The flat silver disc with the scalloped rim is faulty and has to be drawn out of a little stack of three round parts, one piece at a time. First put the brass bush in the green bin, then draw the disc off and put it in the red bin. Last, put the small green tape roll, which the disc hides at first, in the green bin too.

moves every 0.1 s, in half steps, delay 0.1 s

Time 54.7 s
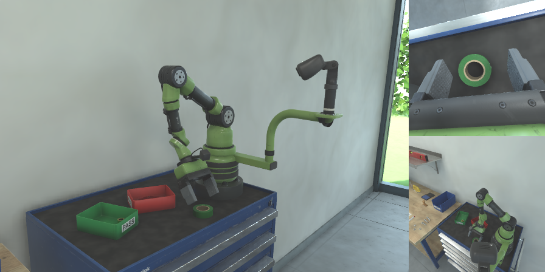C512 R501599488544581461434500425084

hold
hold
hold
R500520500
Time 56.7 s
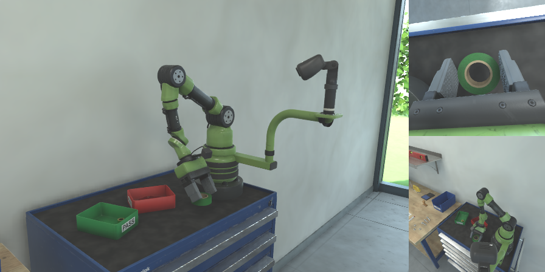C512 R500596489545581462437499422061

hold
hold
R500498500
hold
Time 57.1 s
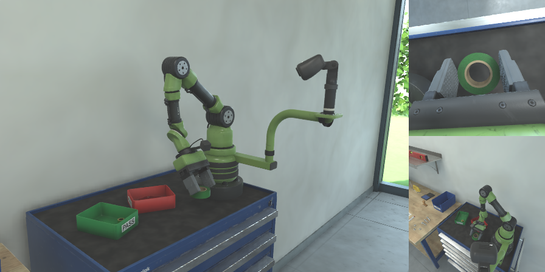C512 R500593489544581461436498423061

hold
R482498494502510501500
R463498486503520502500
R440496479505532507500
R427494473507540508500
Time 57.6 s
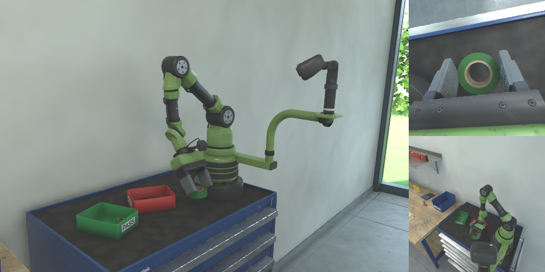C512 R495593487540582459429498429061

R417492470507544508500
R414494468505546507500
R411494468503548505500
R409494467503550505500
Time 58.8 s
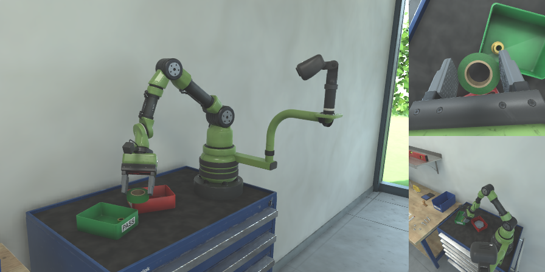C512 R449591471495585447400497505061

R408506468491548498500
R409510469490546500500
R424518471490540500500
R443526475493530499500
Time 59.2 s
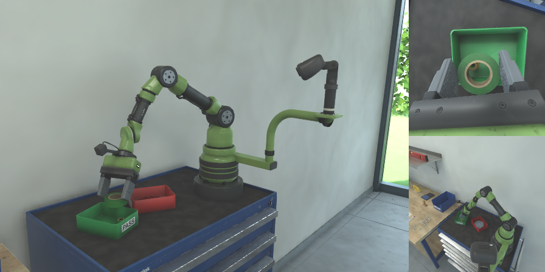C512 R435593466481582446405499532061

R467522484
R483514492497508500500
hold
hold
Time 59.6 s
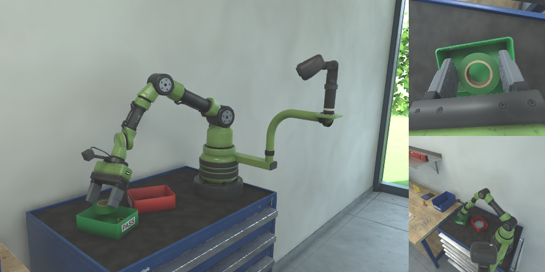C512 R430595464477581446408500539061

hold
hold
R501516496
R499534492
R497548488
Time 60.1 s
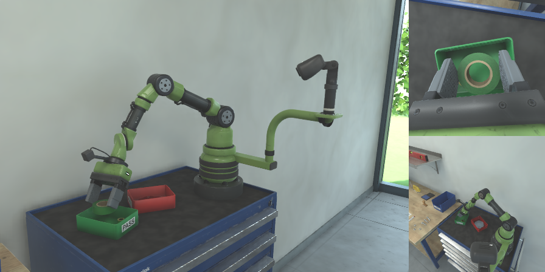C512 R430597464477581446408500539061

R496554489
R496548489
R496540492
R499524494
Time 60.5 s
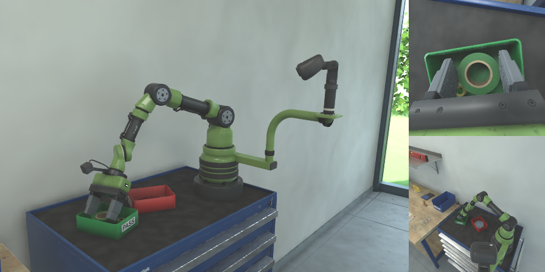C512 R430605462477581446408500539061

R500512497
hold
hold
hold
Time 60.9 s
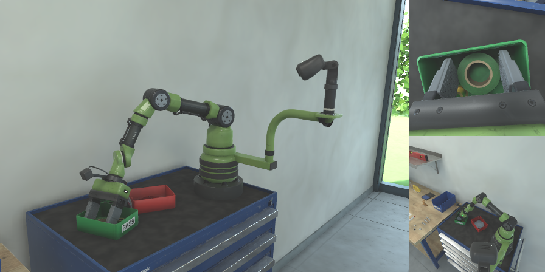C512 R429608461477581446408500539061

R500500500500500500515
R500500500500500500507
hold
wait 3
R502488504
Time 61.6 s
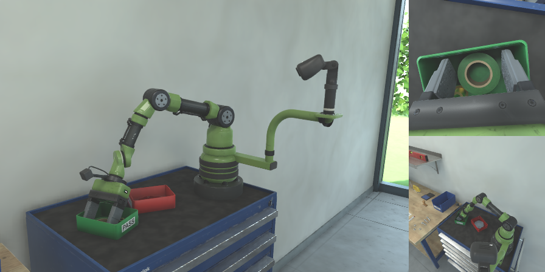C512 R429608461477581446408500539068

R504468511
R508444519
R510424526
R516412531
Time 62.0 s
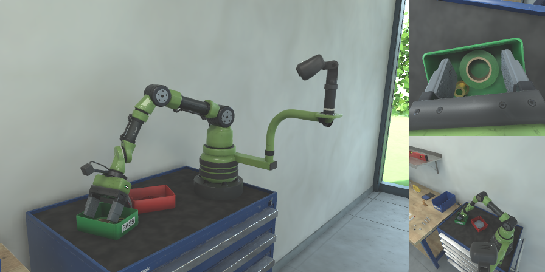C512 R430602463477581446408500539068

R527402537
R533406536500502500526
R532418533499502502500
R524444524
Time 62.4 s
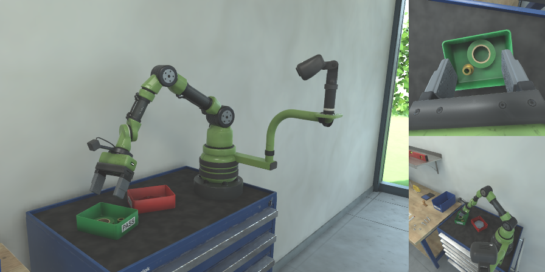C512 R434586469477581446408500539085

R513470513
hold
R502498501
hold
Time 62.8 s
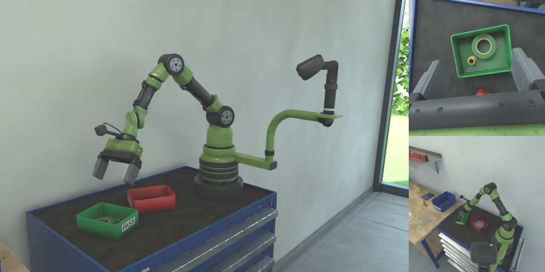C512 R437580471476580445408499540094

hold
hold
hold
hold
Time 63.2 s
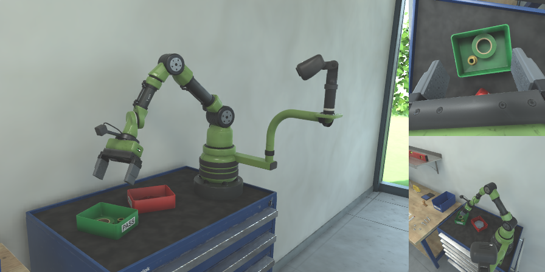C512 R437580471476580445408499540094

hold
hold
hold
hold
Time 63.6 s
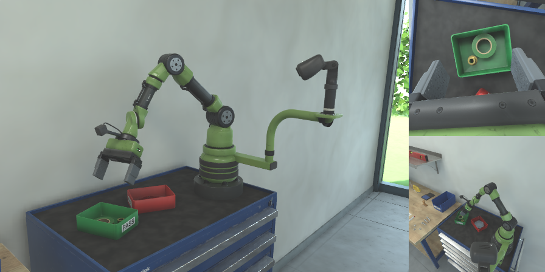C512 R437580471476580445408499540094

done
